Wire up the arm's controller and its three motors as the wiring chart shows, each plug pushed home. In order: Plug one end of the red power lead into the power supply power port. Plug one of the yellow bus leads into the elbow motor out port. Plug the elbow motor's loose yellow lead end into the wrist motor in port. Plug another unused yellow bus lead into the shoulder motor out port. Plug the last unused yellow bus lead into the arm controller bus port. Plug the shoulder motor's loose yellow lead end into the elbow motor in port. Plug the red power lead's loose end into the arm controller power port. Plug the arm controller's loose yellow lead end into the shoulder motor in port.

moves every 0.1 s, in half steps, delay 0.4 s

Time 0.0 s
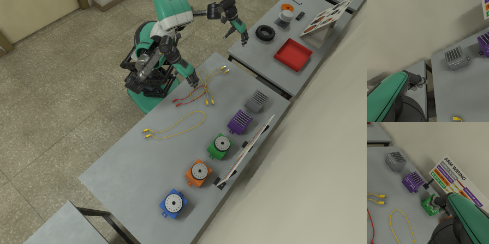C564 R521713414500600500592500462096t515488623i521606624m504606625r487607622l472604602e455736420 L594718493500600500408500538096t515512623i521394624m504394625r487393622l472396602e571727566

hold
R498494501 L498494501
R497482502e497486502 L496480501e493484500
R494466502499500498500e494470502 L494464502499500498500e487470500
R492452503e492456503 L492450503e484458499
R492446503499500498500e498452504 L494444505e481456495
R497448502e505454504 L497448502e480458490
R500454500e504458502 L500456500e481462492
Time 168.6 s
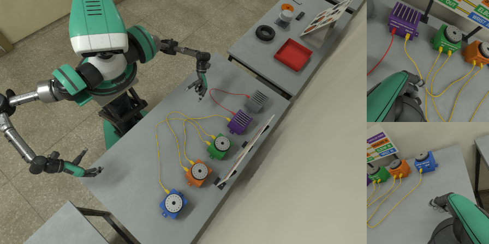C564 R412753317547557568565529430096t515488623i521606624m504606625r487607622l472604602e316711364 L536755421437554444423445533061t515505625i515402625m506457574r490460566l478461559e499759512

L500498540483520488500
L502498519491510495500
L501500504499504498500
hold
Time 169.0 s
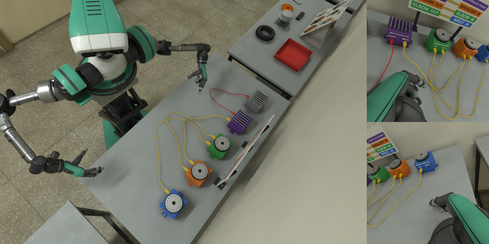C564 R412753317547557568565529430096t515488623i521606624m504606625r487607622l472604602e316711364 L536754436435556449425463554061t515505625i515402625m506457574r490460566l478461559e489764514

hold
hold
hold
hold
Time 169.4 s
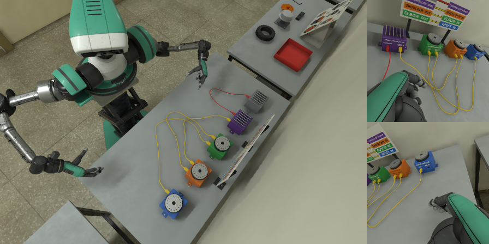C564 R412753317547557568565529430096t515488623i521606624m504606625r487607622l472604602e316711364 L536754441434556450428472564061t515505625i515402625m506457574r490460566l478461559e487766513

hold
hold
hold
hold
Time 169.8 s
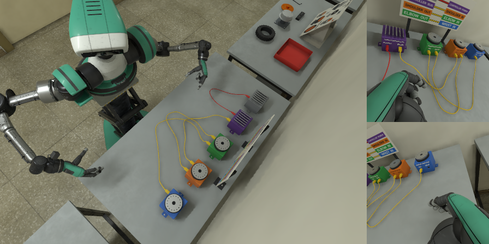C564 R412753317547557568565529430096t515488623i521606624m504606625r487607622l472604602e316711364 L536754441434556451428472564061t515505625i515402625m506457574r490460566l478461559e487765513

hold
hold
hold
hold
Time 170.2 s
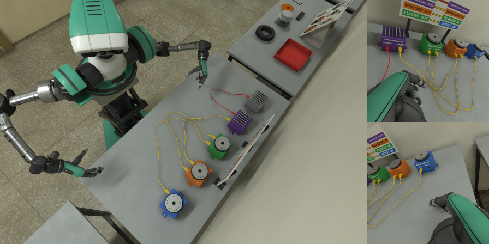C564 R412753317547557568565529430096t515488623i521606624m504606625r487607622l472604602e316711364 L536754441434556451428472564061t515505625i515402625m506457574r490460566l478461559e487765513

done
